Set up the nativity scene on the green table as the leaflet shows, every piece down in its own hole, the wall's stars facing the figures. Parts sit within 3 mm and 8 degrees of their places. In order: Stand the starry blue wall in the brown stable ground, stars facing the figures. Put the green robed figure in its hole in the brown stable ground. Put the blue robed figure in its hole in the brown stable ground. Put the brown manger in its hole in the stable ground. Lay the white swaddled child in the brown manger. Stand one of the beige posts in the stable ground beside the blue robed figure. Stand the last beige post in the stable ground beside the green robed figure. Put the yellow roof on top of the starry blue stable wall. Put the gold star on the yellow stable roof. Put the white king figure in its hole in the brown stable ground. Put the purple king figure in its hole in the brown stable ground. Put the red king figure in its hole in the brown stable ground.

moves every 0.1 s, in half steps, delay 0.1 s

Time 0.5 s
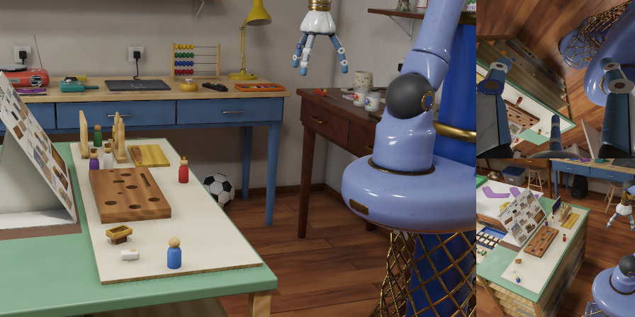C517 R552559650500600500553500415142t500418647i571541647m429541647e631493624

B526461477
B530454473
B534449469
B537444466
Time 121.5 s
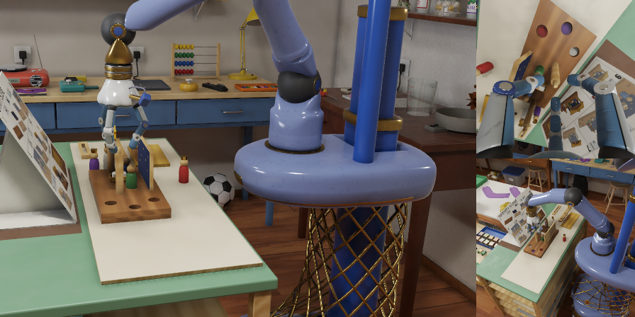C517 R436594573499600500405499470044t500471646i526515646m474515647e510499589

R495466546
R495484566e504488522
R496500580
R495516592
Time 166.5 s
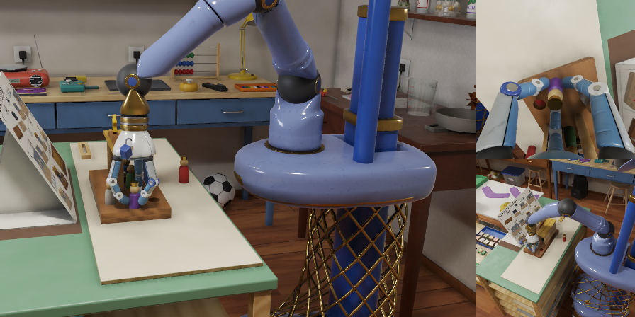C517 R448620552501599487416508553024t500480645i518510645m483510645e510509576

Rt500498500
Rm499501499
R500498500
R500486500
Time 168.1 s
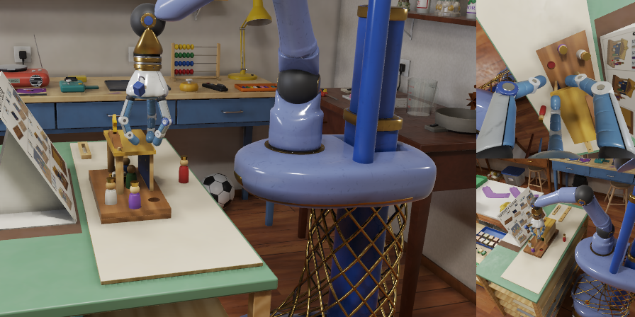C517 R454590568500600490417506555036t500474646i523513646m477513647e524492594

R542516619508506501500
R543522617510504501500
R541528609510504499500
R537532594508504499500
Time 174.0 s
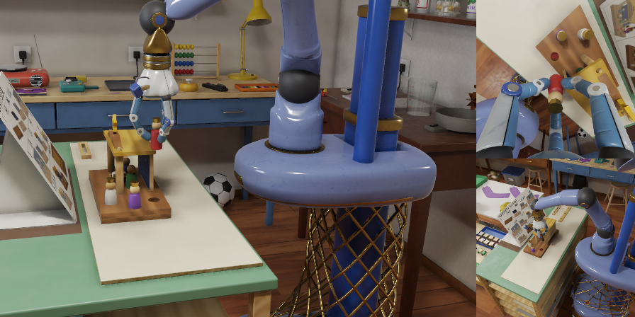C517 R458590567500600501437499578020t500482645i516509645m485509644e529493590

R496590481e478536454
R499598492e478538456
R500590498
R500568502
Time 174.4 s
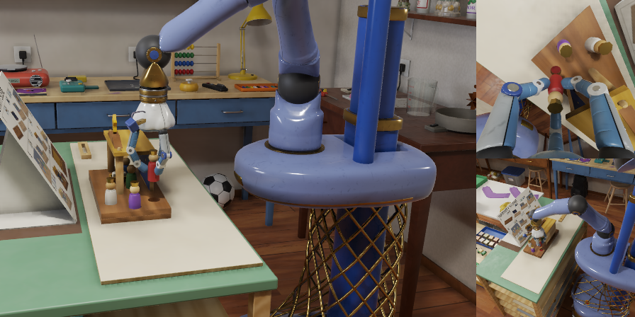C517 R457608563500600501439499579020t500482645i516509645m485509644e524500580

R500542502
R500520502
hold
hold
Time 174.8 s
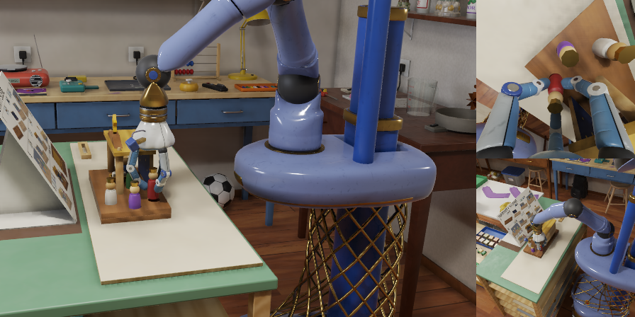C517 R457616563500600500439500579020t500481645i516509645m485509644e520504576

hold
R500500500
R500504500
R502506500
R500508500m514490491
R500510500
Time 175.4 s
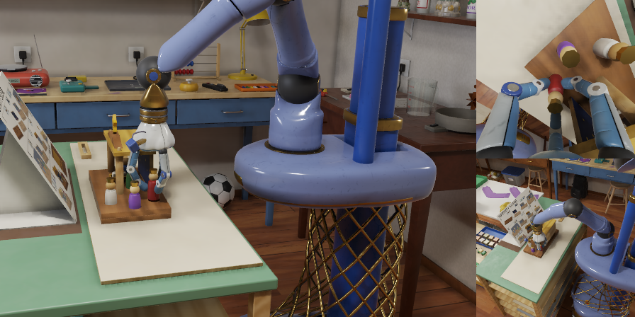C517 R457617563500600500439500579020t500481645i516509645m485509644e520505576

R500510500
R500512500
R500514500
R500518500
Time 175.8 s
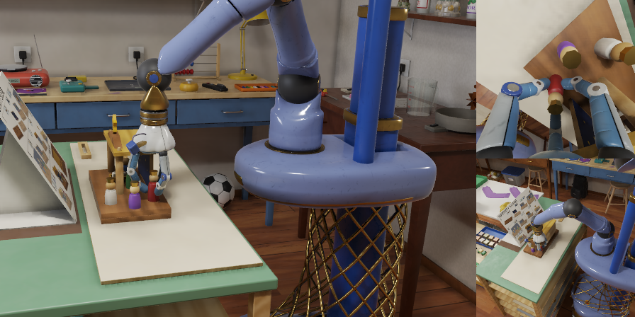C517 R457618564499600500439500579020t500482645i515510644m485508644e519505576

R502520498i487490493m516490492
R500498498
hold
hold
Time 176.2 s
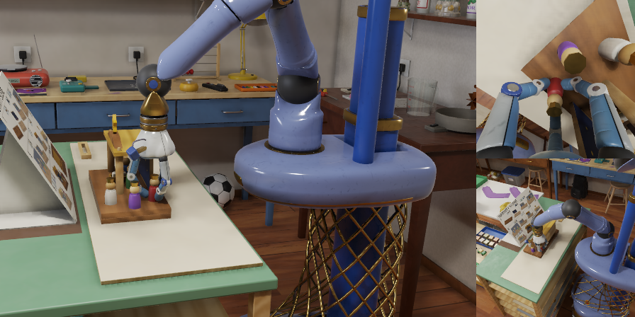C517 R457620564500600501439499579020t500481645i515510644m484508644e519506575

hold
hold
hold
R500496498
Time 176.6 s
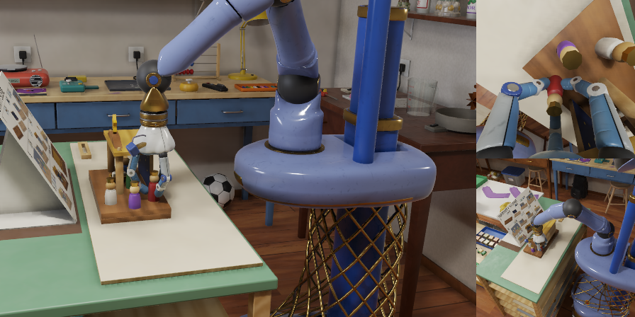C517 R457619564499600500439499579020t500481645i515509644m485508645e519505576

R500492498
R500490500
R502492502
R502498502
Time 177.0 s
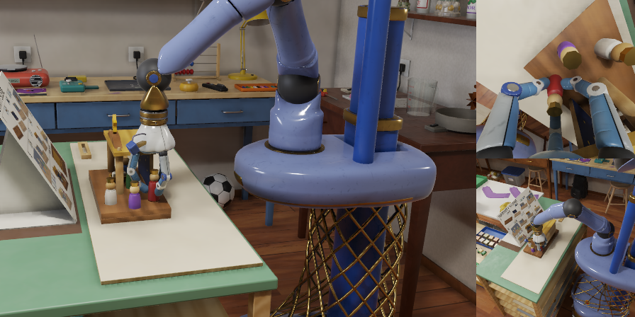C517 R457618563500600500438500579020t500481645i515509644m485508645e520505576

R502504502
R502510500
R500512502
R500510502
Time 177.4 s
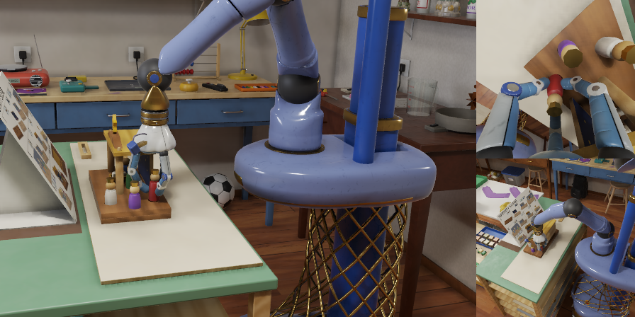C517 R457618564499600500439500579020t500481645i515509644m485508645e520505576

R502512500
R502516498
R502518498i487489492m516489490
R500516498
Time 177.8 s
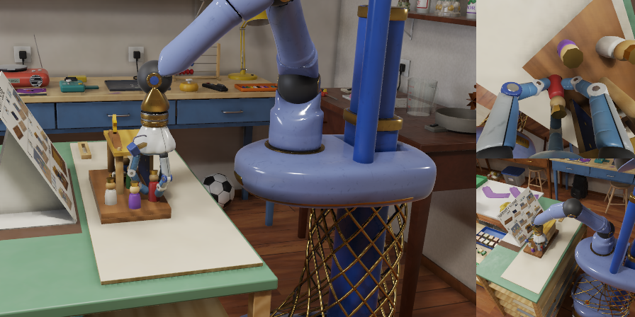C517 R457619564500600500439500579020t500482644i515510645m485509645e519505576

hold
hold
hold
R500504498504502502500m512491492
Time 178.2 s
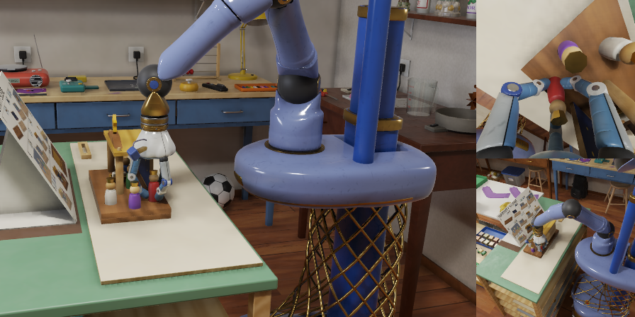C517 R457621564500600500438500579017t500482644i515507644m487507643e518506575

R500504496512502503500
R499506494516500504500i487494493m510492493
R498510496
R500512498
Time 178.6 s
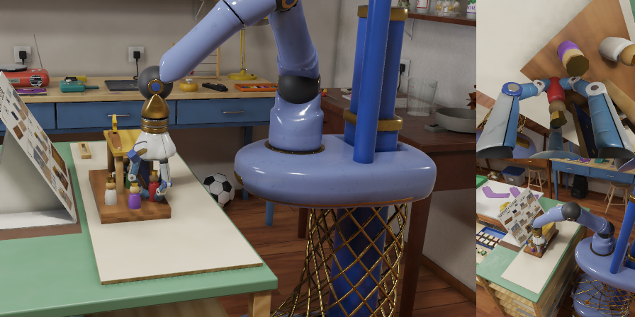C517 R457621563498600506439494579015t500484644i514506643m488507643e520508572

R500514500t500509496m512491492
R500516500
R500516498
R500516498t500508498m513489492
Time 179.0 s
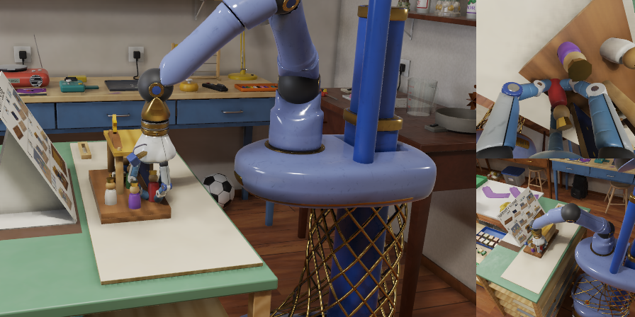C517 R457622563498600507439493579015t500485643i513508643m487508643e520509571

Rt500508498i487492493m513491493
R498514500
hold
hold
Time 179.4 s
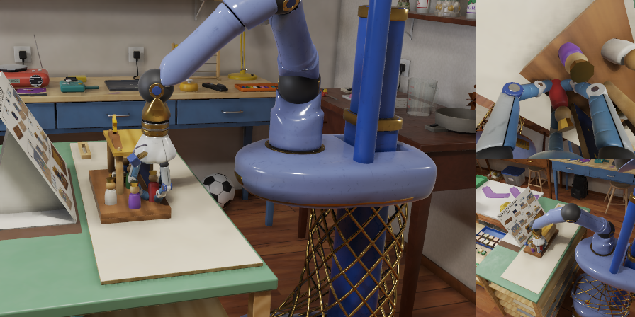C517 R457623563498600507439493579015t500486642i513509644m487509644e520509571

R498516500510500505500
R498518500527500511500
R498520498535500514500
R496524500
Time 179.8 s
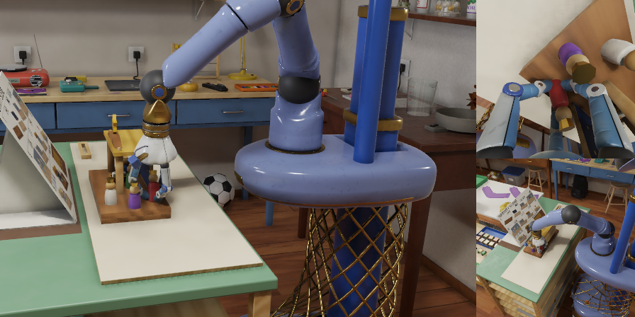C517 R457622563495599513439486578015t500487642i513510644m487509644e523511568

R496528504
R493530507
R495532506
R496502500500500500500
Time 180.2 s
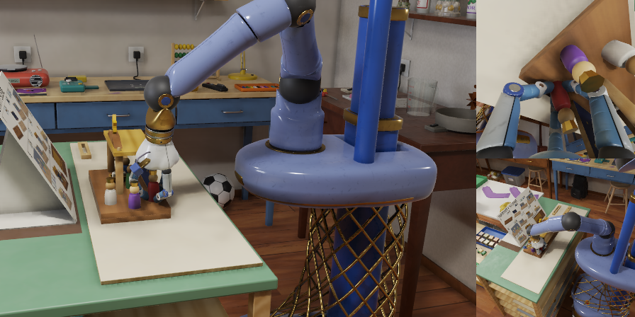C517 R457623562491597522439477576014t500489640i512512644m485508645e527515564

hold
hold
hold
hold
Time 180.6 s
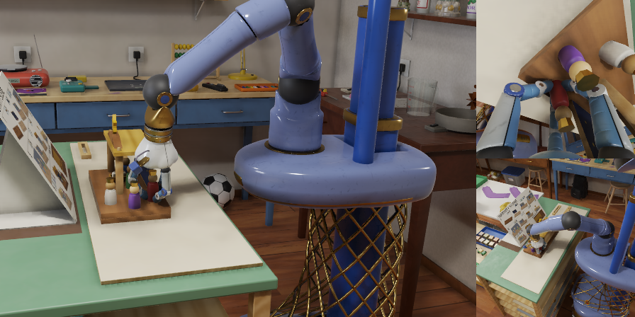C517 R457622562491597521439478576014t500488642i513511644m485507644e527514565

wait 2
R500506500t500506497m514493492
R500502502
R502502504
hold
R502504504
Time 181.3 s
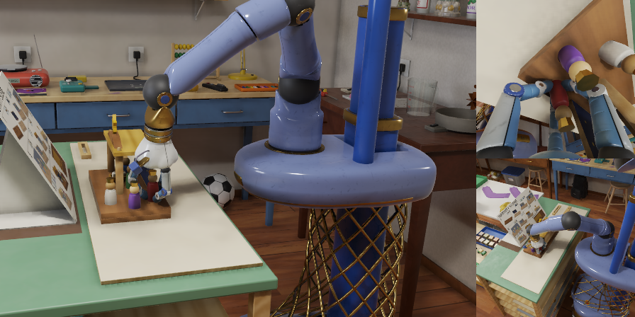C517 R457622562491597521439478576014t500488642i513510644m485507644e527514565

R502508502
R502514502
R500518502
R500520502
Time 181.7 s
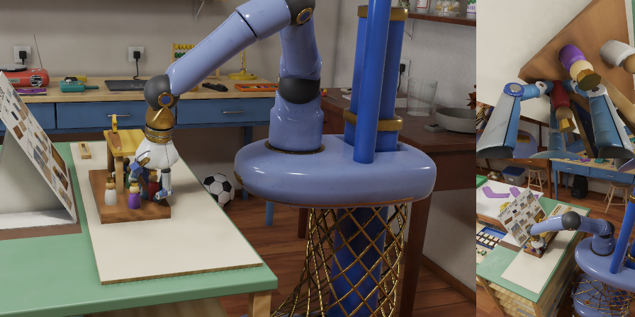C517 R457623562491597521440478576014t500489641i513511644m485508644e527514565

R498500502t500504499m515492491
hold
hold
hold
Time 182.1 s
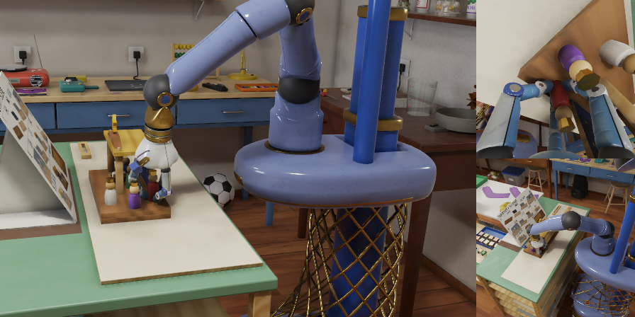C517 R457622563491597521439478576014t500488642i513510644m485507644e527514565

hold
hold
R502500502i487491492m514493492
R502496502500502500500
R504494498500510500500t500507497m514493493
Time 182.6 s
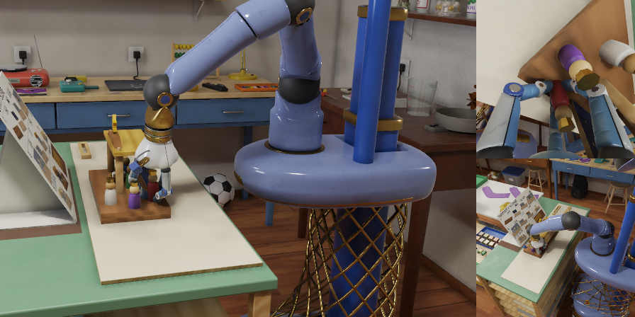C517 R457622563491597521439477576014t500487642i513510644m485507644e527514565

R507492493500518500500
R511496487500526502500
R514498485498532502500
R513502487498534502500
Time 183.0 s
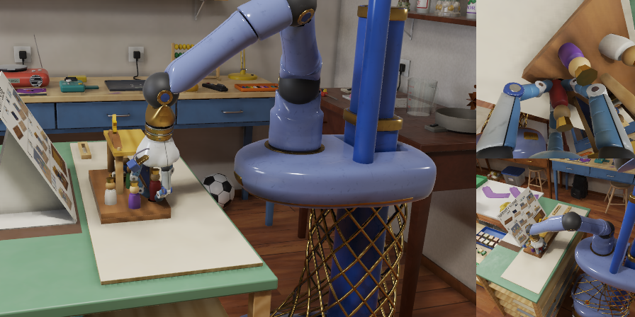C517 R458621561493597522449477583014t500487643i513510644m486507644e528515564

R511504489498530502500t500509496i487492493m513494493
R509506493500518502500
R504506496500508500500
R502506498
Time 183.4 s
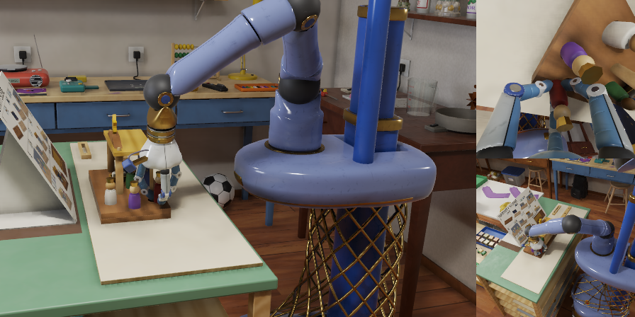C517 R461622559496597522467478592014t500487643i513510644m486507644e530517562

R500506500
R500506500500500500500
R500504502t500507496i487491492m512492493
hold
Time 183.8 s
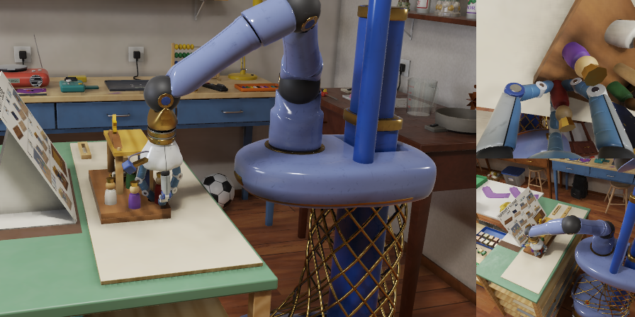C517 R461622559496597522468478592014t500488642i513511644m486508645e530517562

hold
R500500500
hold
hold
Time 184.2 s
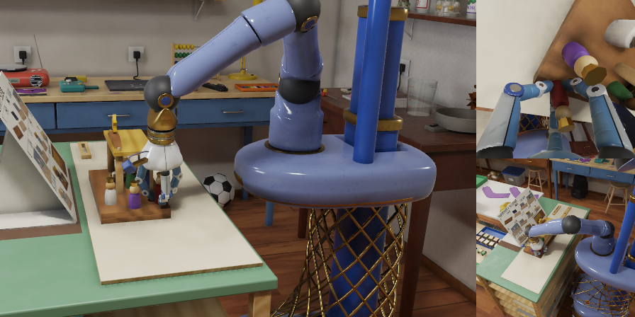C517 R461622559497597522468478592014t500488642i513511644m485507645e530517562

hold
R500500500
hold
Rt500509495
hold
Rt500506497i491494496m509495496
Rt500502499i497498499m503499499
Rt500499500i501500500m499500500
Rt500498500i501500500m499500500
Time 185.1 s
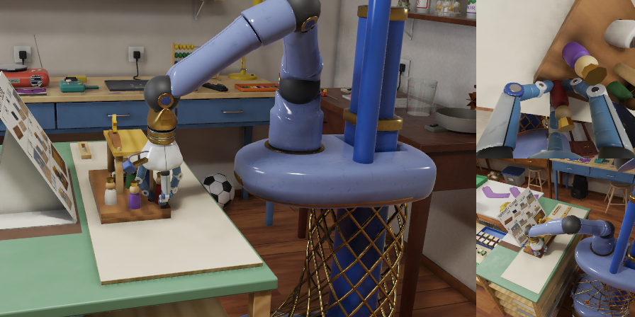C517 R461622559497597522468478592015t500487642i513511645m485507645e530517562

Rt500498500i501501499m499501499
Rt500497500i502501499m498501499
hold
Rt500497501
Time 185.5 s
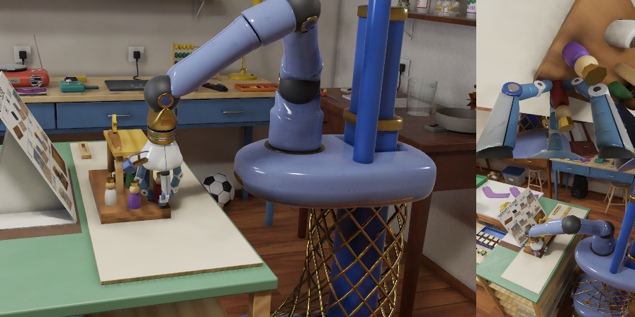C517 R461622559497597522468478592020t500485642i515513644m482508644e530517562

hold
Rt500497501
hold
R500502500
R500504502t500497502
hold
R500504502
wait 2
R500500502500500500500
R500496502498500500500
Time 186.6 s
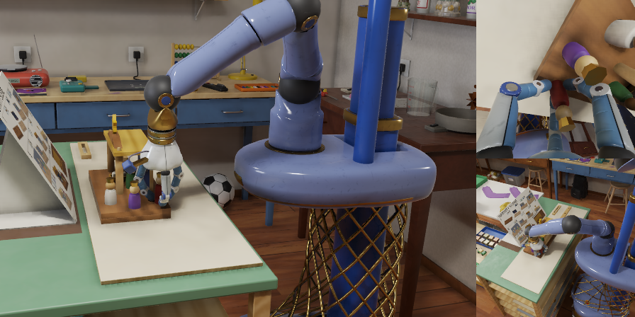C517 R461622559496598522468478592022t500484642i516513644m482509644e530517562

R500490504490500499500t500496502
R499484506482500496500
R497480506476502496500t500501500
R497482506476502496500t500503499
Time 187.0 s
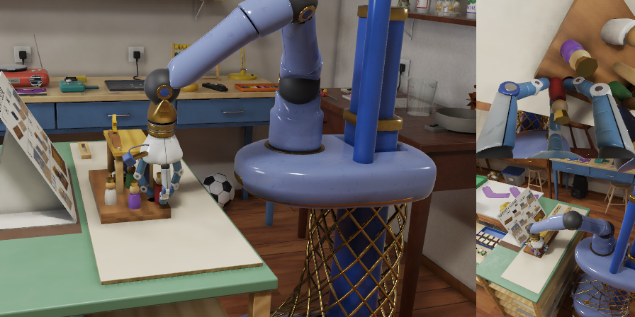C517 R461620559498599513468487594025t500480644i516513644m481509644e528513565

R500488504480500496500
R500492504486500499500i500500501
Rt500502499
hold
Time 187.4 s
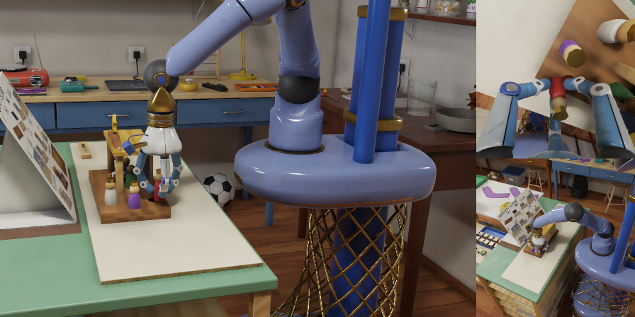C517 R461618560499600501468499595024t500483643i517514645m481509644e525506572

hold
Ri499498499
Rm500500501
Rt500492503i504498501m501501502
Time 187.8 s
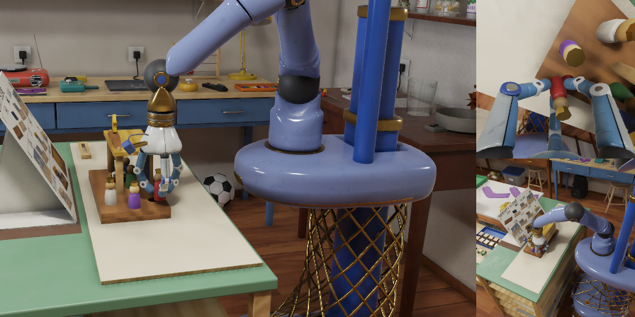C517 R461618560499600500468499595024t500483643i517513645m481509645e525506573

Rt500492504i504499502
Rm503500501
Rt500497501m504499500
Rt500501500i499499500m501500500
